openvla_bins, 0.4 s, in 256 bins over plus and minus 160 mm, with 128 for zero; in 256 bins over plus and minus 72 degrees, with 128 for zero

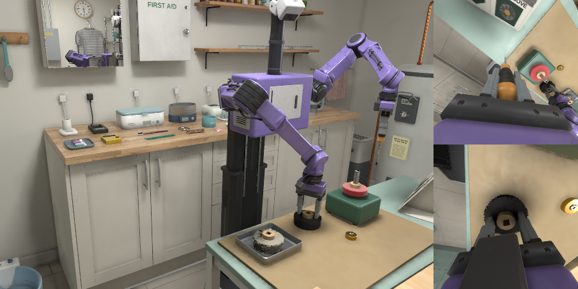R 336 248 1276, -3 96 29, 86 17 -49, 53. L 675 -58 1414, -3 96 29, -43 25 -87, 30. Base. Camera 657, 2 -96 -29

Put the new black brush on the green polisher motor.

128 128 129 128 128 128 35 128 128 128 128 128 128 57 128 128 128
